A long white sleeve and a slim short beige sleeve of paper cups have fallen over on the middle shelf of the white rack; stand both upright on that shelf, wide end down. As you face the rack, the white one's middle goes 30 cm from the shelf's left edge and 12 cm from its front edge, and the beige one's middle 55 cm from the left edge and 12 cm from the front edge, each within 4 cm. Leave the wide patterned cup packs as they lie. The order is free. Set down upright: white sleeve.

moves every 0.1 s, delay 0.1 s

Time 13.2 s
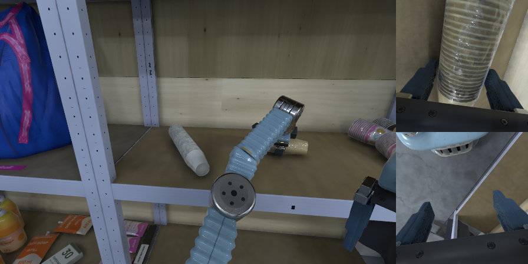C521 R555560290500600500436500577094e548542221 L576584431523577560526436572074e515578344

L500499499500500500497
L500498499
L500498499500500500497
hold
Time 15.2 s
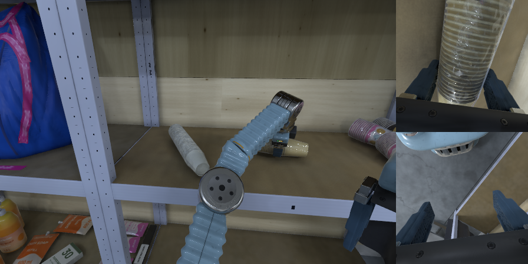C521 R555560290500600500436500577094e548542221 L571582423522582552531443576070e507573343

L491498482493503503500
L491498482493503503500
L491498481492503504500
L491498482492503504500
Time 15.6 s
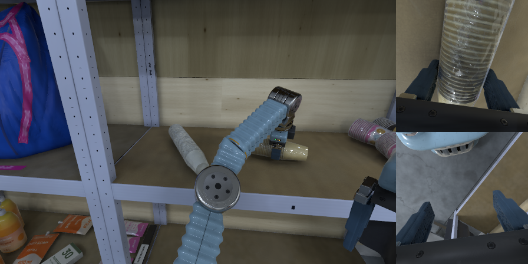C521 R555560290500600500436500577094e548542221 L567582416520589542537454580070e506571343

L492499482492504503500
L491500483493504503500
L492500485493503504500
L493500486493502504500
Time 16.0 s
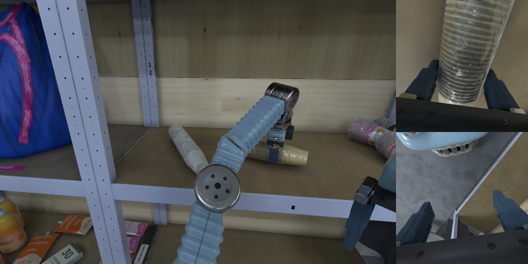C521 R555560290500600500436500577094e548542221 L563583409517594531544465583070e507571342

L495501488494502503500
L495501490496502502500
L497501492497501501500
L498500494498501501497
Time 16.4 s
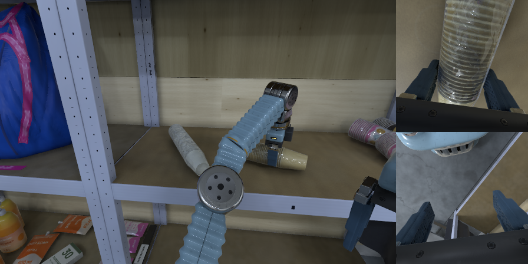C521 R555560290500600500436500577094e548542221 L562584405514596523547473584070e507571342

L499500497
hold
hold
hold
